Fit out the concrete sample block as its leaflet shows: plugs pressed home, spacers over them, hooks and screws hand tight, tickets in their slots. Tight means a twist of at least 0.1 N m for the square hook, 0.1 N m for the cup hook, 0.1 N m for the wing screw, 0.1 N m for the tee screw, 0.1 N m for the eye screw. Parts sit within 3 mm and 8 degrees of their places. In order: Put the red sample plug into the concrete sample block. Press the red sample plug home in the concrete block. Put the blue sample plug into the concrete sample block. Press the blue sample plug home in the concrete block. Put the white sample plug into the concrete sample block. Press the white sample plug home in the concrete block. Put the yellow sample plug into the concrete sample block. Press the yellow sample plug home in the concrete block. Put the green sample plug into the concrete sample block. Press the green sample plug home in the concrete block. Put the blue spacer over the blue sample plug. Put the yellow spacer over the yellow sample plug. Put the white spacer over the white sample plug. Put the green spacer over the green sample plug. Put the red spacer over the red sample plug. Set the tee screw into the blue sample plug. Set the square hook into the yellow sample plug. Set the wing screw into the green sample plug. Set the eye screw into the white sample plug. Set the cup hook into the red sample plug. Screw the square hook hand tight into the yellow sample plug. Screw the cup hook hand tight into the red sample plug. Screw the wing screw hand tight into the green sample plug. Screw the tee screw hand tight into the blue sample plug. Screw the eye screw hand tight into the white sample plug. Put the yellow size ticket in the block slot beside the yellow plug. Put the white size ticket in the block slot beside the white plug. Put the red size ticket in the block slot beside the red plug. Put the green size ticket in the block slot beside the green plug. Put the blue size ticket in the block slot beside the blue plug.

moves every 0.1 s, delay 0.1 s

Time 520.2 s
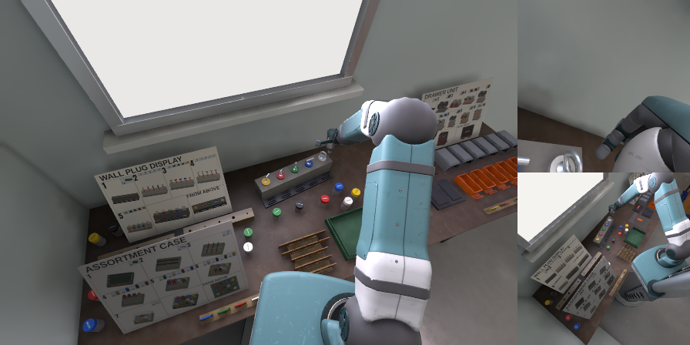C555 R572685412503600500515500599014t515526624i515567625m506544575e559568323

R478495491501489495500
R464492485501483492500
R453493480502479489500
R450496479503476488500
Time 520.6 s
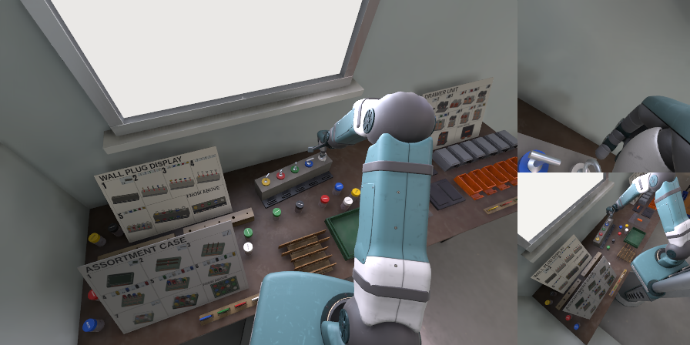C555 R558682406514599504491497600014t515526624i515567625m506544575e552562320

R451499479503476488500
R451504479504476488500
R451508478504476488500
R453511479504477488500
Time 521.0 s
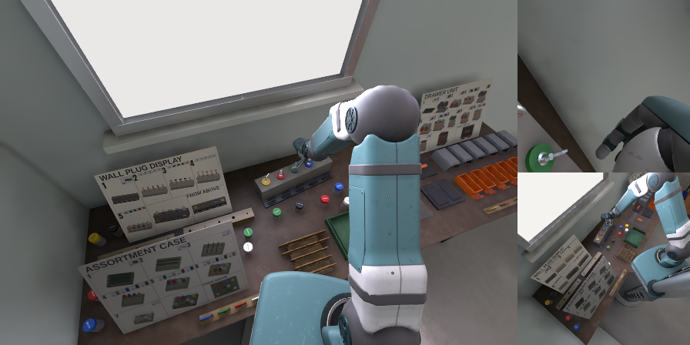C555 R538683397529594518455497589014t515526624i515567625m506544575e542559317

R456512481504479489500
R466511485503484492500
R477508490502489495500
R487504494501494497500
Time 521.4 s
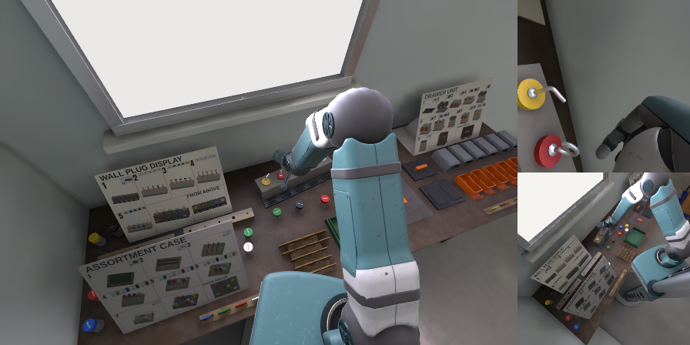C555 R524688391535589531434500575014t515526624i515567625m506544575e534560318

hold
hold
hold
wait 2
R500509501
